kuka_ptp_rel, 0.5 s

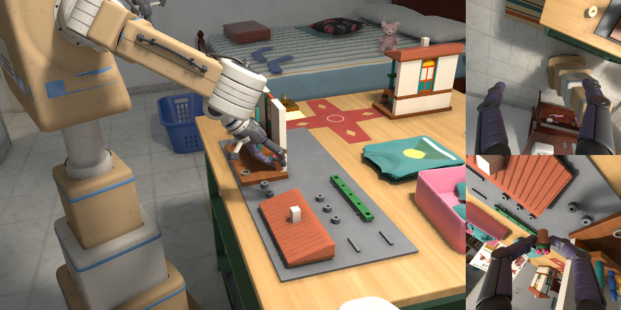R joints 51 55 -79 121 -73 -67 41, 381 -358 906, 56 -22 -80, -14 93 -35, 17, tips 0 -18 146, 0 16 146. L joints 122 44 -110 113 -83 21 -114, 357 308 1109, 0 0 -100, 0 -100 0, 126, tips 0 75 146, 0 -74 147. Torso joints 598. Base. Camera -229 -1121 1457, 47 75 -47, 82 -56 -7

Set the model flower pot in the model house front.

R: PTP_REL {A1 13.24, A2 -10.12, A3 -20.66, A4 0.51, A5 -12.53, A6 0.88, A7 45.69}
R: GRIP(2.1)
L: PTP_REL {A1 0.29, A2 -0.06, A3 0.07, A4 -0.20, A5 -0.23, A6 0.34, A7 -0.19}
SET_torso({t1 -2.3})
